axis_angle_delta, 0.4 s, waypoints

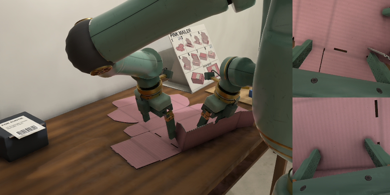R 333 -37 17, 36 0 -93, -1 -100 0, 89. L 416 101 36, 3 -28 -96, -100 8 -5, 110. Base. Camera -165 675 463, 69 -62 -38, -67 -74 0

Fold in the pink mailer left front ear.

right position: -0.2 0.1 -1.2; rotation: -0.04 0.93 0.36 0.9; gripper: 9.0
left position: -0.6 -1.0 -0.1; rotation: -0.42 0.88 -0.23 1.3
